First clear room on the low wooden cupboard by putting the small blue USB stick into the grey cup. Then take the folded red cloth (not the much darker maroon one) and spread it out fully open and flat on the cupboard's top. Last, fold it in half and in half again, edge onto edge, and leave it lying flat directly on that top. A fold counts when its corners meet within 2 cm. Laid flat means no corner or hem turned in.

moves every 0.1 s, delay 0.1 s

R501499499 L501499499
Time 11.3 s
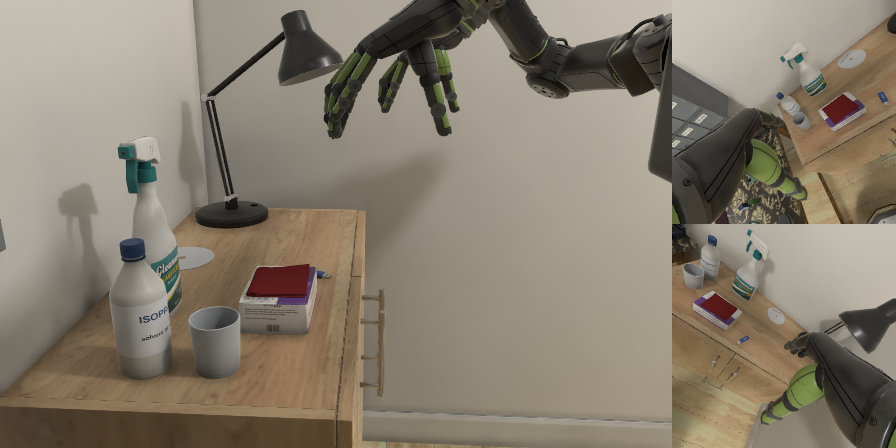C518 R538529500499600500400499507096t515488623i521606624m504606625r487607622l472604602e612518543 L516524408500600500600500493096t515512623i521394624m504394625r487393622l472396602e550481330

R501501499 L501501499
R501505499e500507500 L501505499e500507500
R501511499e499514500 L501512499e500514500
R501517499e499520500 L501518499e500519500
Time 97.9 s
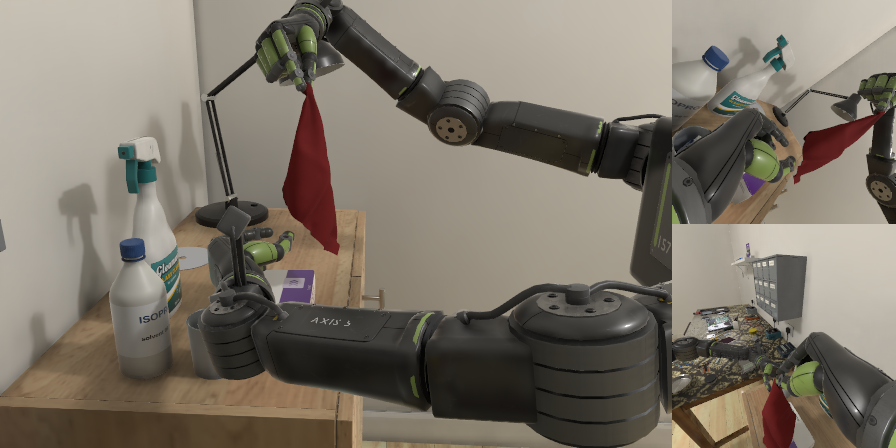C518 R491516448526574438428472437000t513541624i516552626m507545563r490543556l478542551e555532495 L481562422551496586586499449010t515471624i516436624m506457574r490460565l479461559e544554335

R501496492500496503500 L497502499508500496500
R501496494500497503500 L498503499507500496500
L500501499505500497500
L500499499502500499500
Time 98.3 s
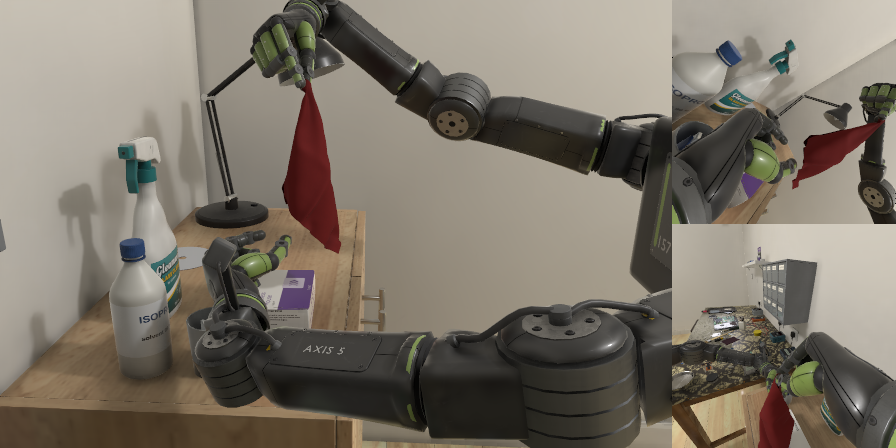C518 R491515445526575439433469433000t513541624i516552626m507545563r490543556l478542551e554529491 L480563422551483584585500448014t515474624i515433625m506457574r490460566l479461559e544559339

hold
hold
L502499500
hold
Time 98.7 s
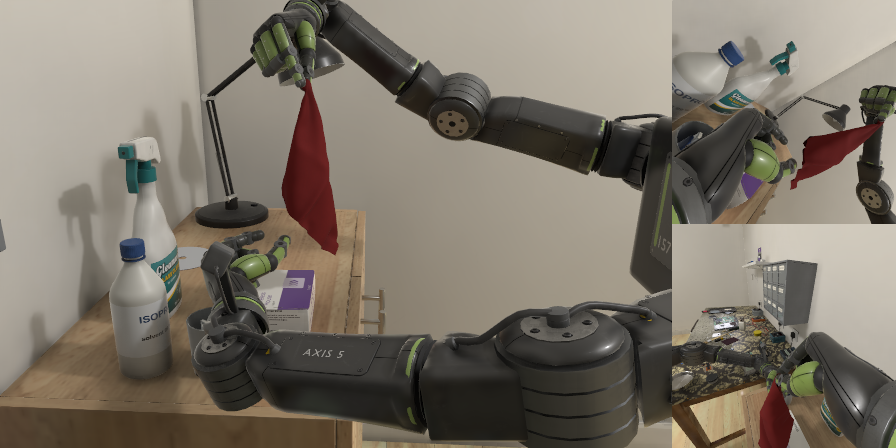C518 R491514445526575439433469433000t513541624i516552626m507545563r490543556l478542551e554529491 L479563422551482584585500448014t515474624i515433625m506457574r490460566l479461559e544560340

hold
R503500500
hold
R502499500
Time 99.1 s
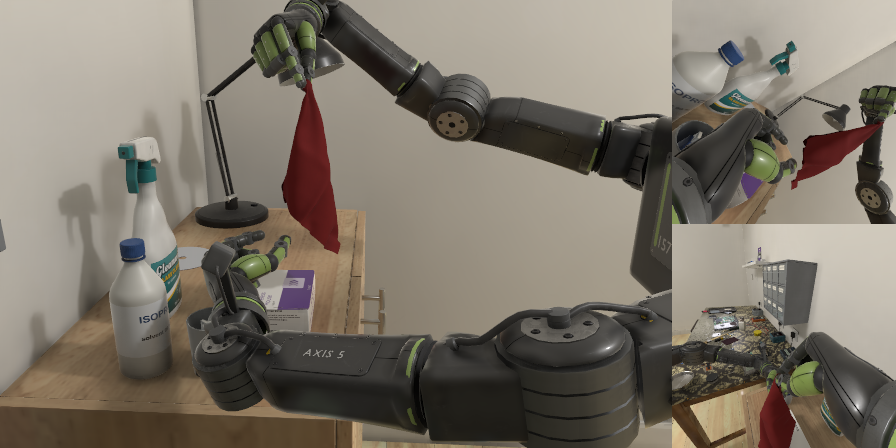C518 R491515445526575439432469433000t513541624i516552626m507545563r490543556l478542551e554530491 L479563422551482584585500448014t515474624i515433625m506457574r490460566l479461559e544560339

hold
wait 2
L501499501t500499500
L502498511t500497500i500502500
L504497523t501493499i501506499m500500498r500500498l500500499
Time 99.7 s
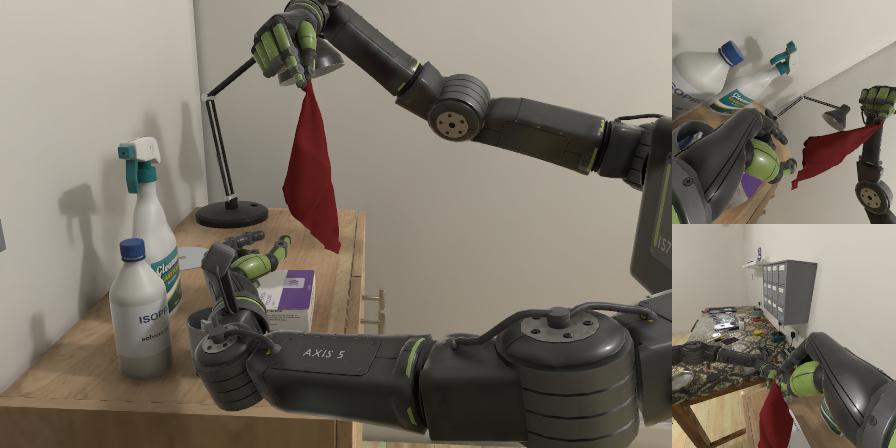C518 R491515445526575439433469433000t513541624i516552626m507545563r490543556l478542551e554530491 L479563422551482584585500448014t515474624i515433625m506457574r490460566l479461559e544560340

L505496530t500498500i500501500m499500500r500500501l500501500
L505496532t500495499i500504499m500500499r500500499l500500499
L506497534t499503501i499498501m500500501r500500501l500500501
L507497533500499501500
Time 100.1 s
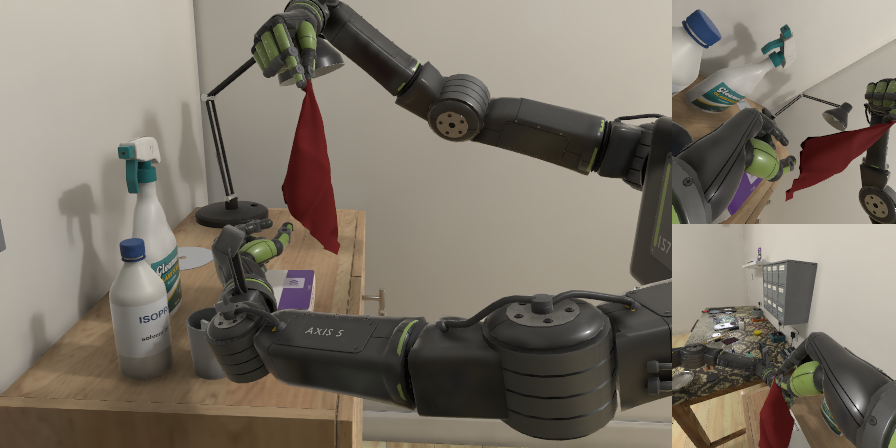C518 R491515445526575439433469433000t513541624i516552626m507545563r490543556l478542551e554530491 L481562434551482584585500448008t515469624i516436625m506457573r490460566l479461559e542560346

L507497527
L507498521t500501500
L505499511
hold
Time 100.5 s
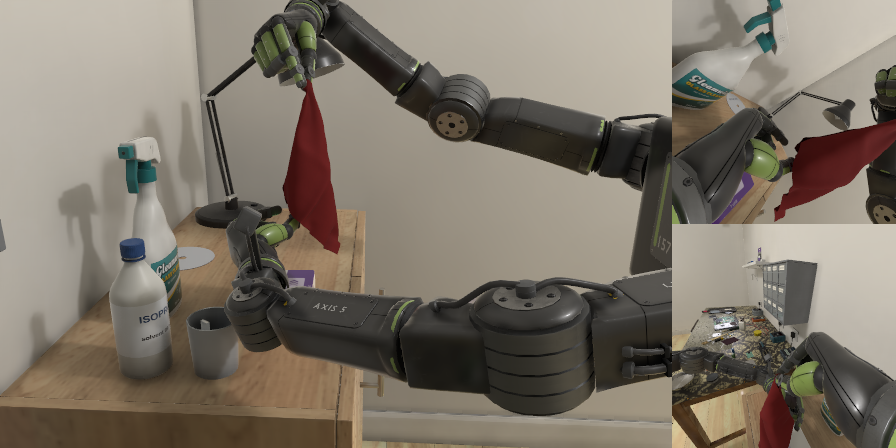C518 R491515446526575439433469433000t513541624i516552626m507545563r490543556l478542551e554530491 L483562446551483584586500448011t515472625i515435626m506457574r490460566l478461560e542561353

hold
hold
L500493500
L500488501
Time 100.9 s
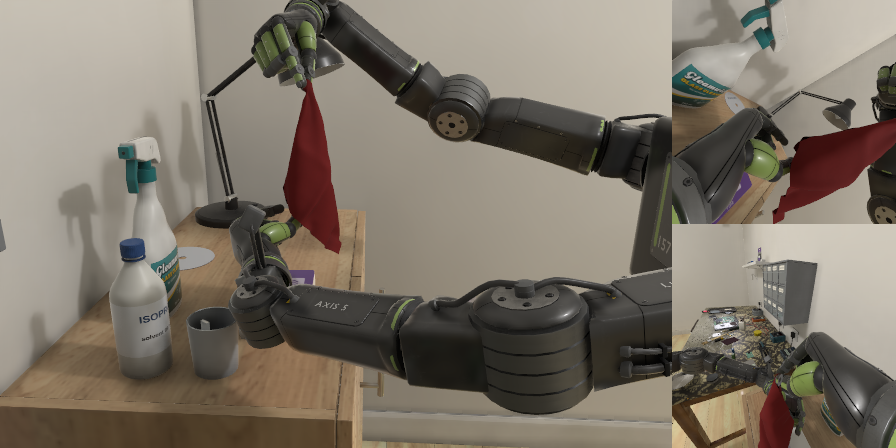C518 R491515446526575439433469433000t513541624i516552626m507545563r490543556l478542551e554530491 L483562447551483584586500449011t515471624i515435626m506457574r490460566l478461560e542561353

L500487502
L500488502500500499500
L501492501
hold
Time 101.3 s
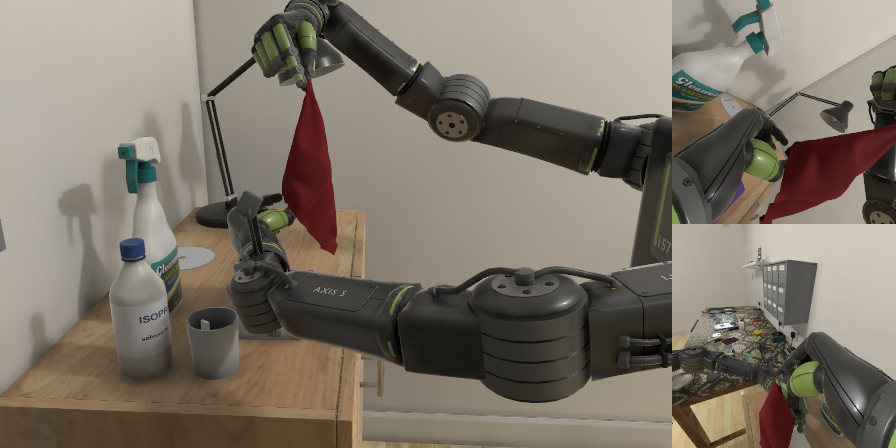C518 R491515446526575439433469433000t513541624i516552626m507545563r490543556l478542551e554530491 L483557448551482584586500449011t515471624i515435626m506457574r490460566l478461560e541558354

hold
hold
hold
hold
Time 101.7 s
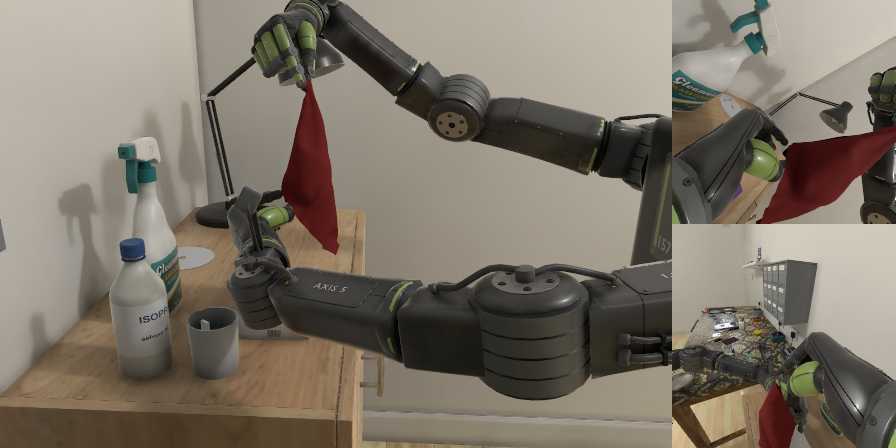C518 R491515446526575439433469433000t513541624i516552626m507545563r490543556l478542551e554530491 L483556448551482584586500448011t515471624i515435626m506457574r490460566l478461560e541558354

hold
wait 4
L502498503500500501500
L504498507
L504498506
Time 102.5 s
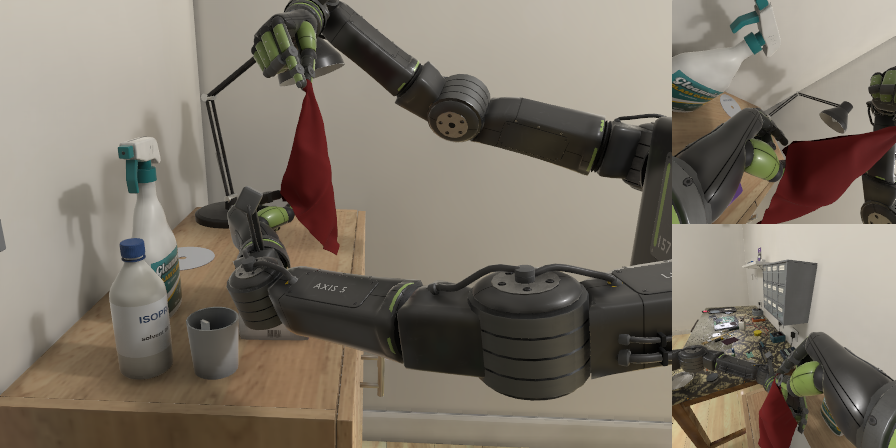C518 R491515446526575439433469433000t513541624i516552626m507545563r490543556l478542551e554530491 L483556449551482584586500449011t515471624i515435626m506457574r490460566l478461560e541558354

hold
hold
hold
hold
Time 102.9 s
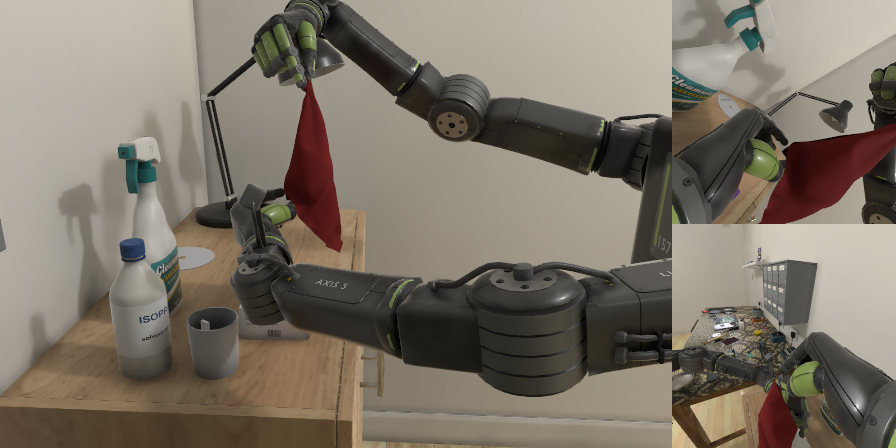C518 R491515446526575439433469433000t513541624i516552626m507545563r490543556l478542551e554530491 L483556451551483584586500449011t515471624i515435626m506457574r490460566l478461560e541558355

hold
hold
hold
hold
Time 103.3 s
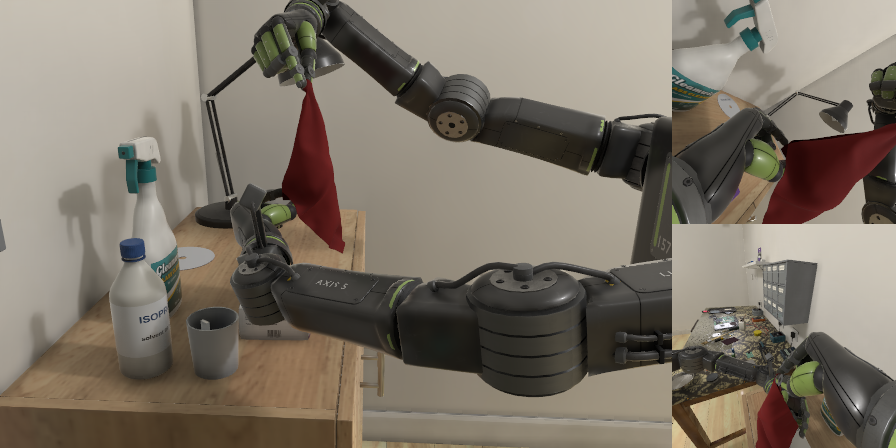C518 R491515446526575439433469433000t513541624i516552626m507545563r490543556l478542551e554530491 L483556451551483584586500449011t515471624i515435626m506457574r490460566l478461560e541558355

hold
hold
hold
hold
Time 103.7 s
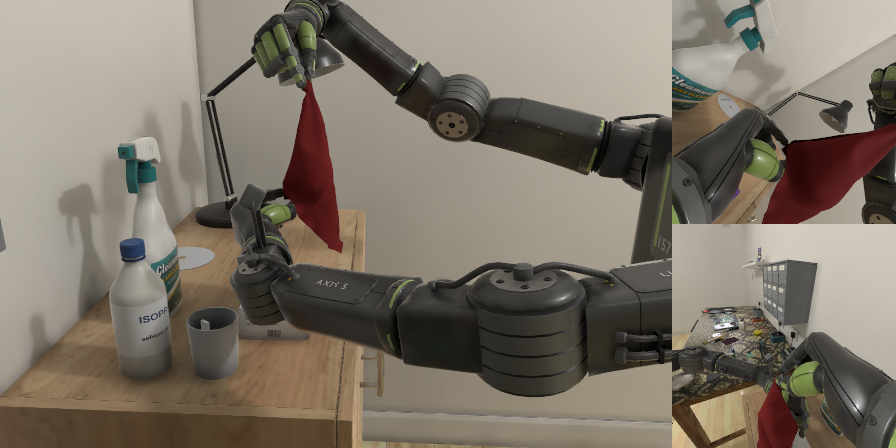C518 R491515446526575439433469433000t513541624i516552626m507545563r490543556l478542551e554530491 L483556451551483584586500448011t515471624i515435626m506457574r490460566l478461560e541558355

hold
hold
Lt500496500i500505500
Lt500495500i500506500
Lt500495500i501507500
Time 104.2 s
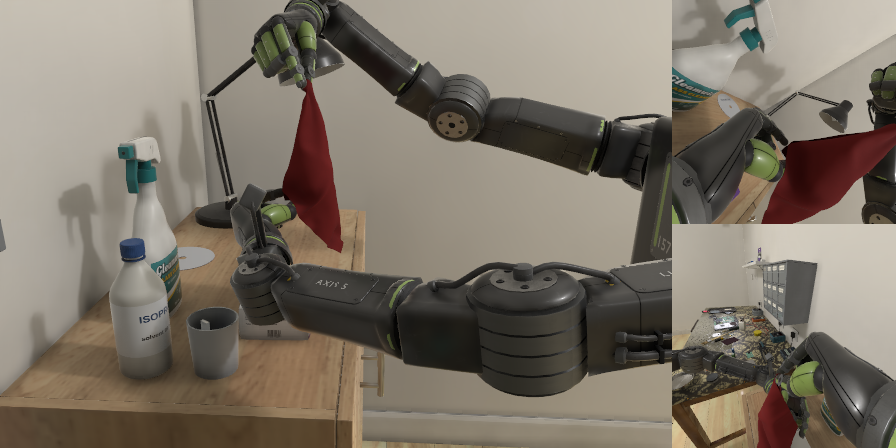C518 R491515446526575439433469433000t513541624i516552626m507545563r490543556l478542551e554530491 L483556451551483584586500449010t515471624i515436626m506457574r490460566l478461560e541558355

Lt500495500i501507500
Lt500495500i501506500
Lt500495500i501507500
Lt500495500i501507499
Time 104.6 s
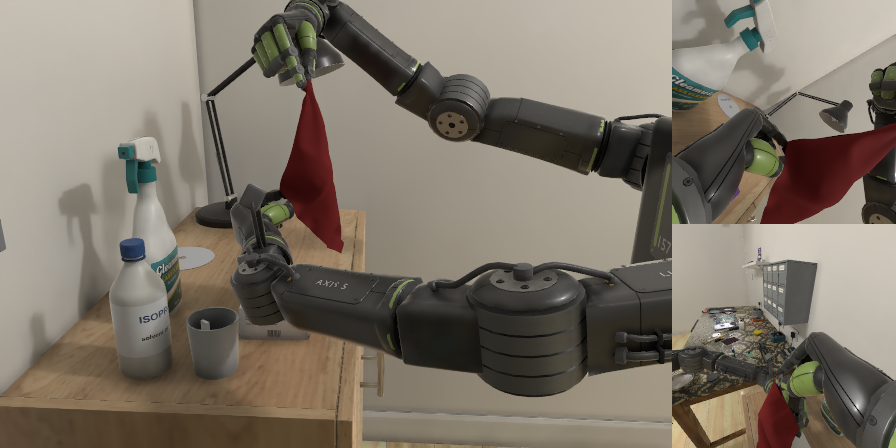C518 R491515446526575439433469433000t513541624i516552626m507545563r490543556l478542551e554530491 L483556451551483584586500449000t515464625i516444626m506457574r490460566l478461560e541558355

Lt500495500i501506499
Lt500494500i501506499
Lt500492499
Lt501493497
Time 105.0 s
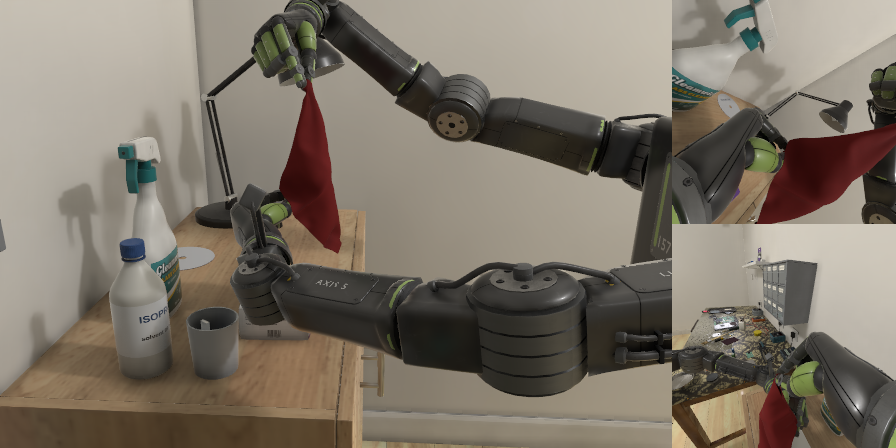C518 R491515446526575439433469433000t513541624i516552626m507545563r490543556l478542551e554530491 L483556451551483584586500449000t515462626i517448626m506457574r490460566l478461560e541558355

Lt501489496i501510497m500500498r500500498l501500498
Lt502485494i502515494m500500497r500500497
Li502514495m500500497l501500497
Lm500500497r500500497
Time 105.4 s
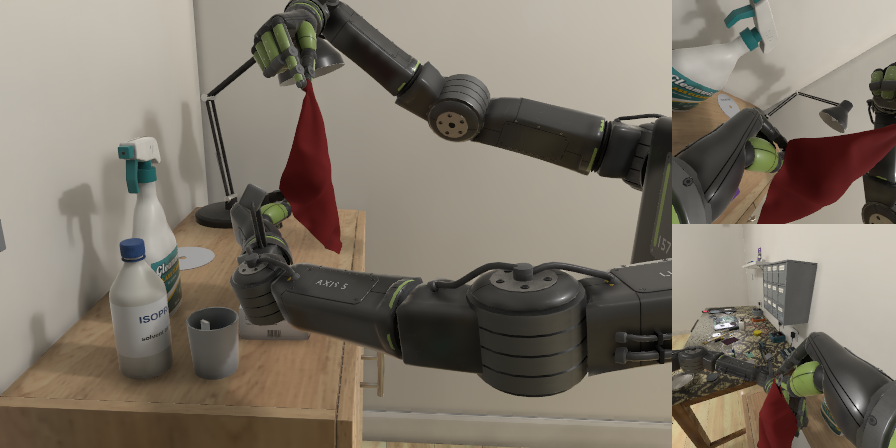C518 R491515446526575439433469433000t513541624i516552626m507545563r490543556l478542551e554530491 L483556451551483584586500449000t514461625i516448626m506457572r490460564l479461558e541558355

Lm500500497r500500497l501500497
Lm500500497r500500497
Lm500500497r500500497l500500498
Lm500500497r500500497l500500498
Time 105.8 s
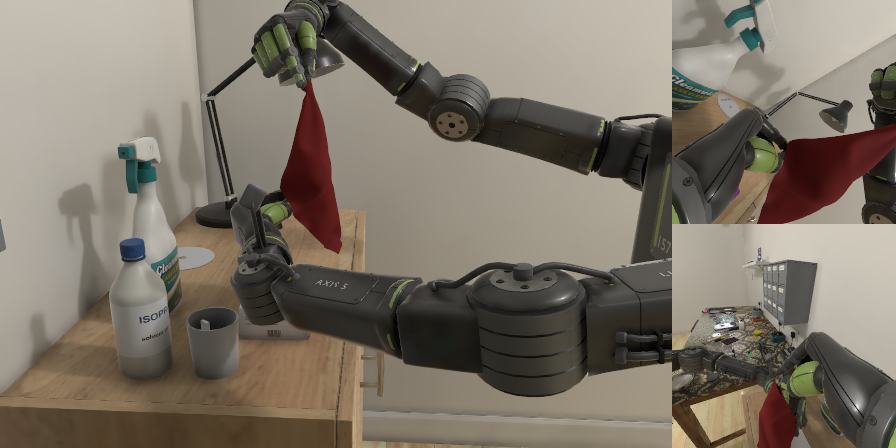C518 R491515446526575439433469433000t513541624i516552626m507545563r490543556l478542551e554530491 L483556451551483584586500448000t514461625i517448626m506456568r490460561l480461555e541558355

Lm500500497l500500498
Lm500500497r500499498l500499498
Lm500499498
Lm500499498l500499499
